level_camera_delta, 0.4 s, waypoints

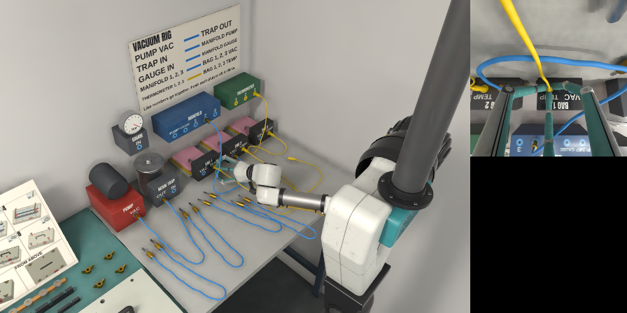R -66 1068 1198, -61 47 63, -79 -44 -44, 6, tips 0 -9 198, 9 5 199, -8 5 198. Base. Camera 1101, 0 64 77, 100 0 0

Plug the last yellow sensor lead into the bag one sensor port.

R492501508500500500521t500522491i468483483m527483487 B500500500
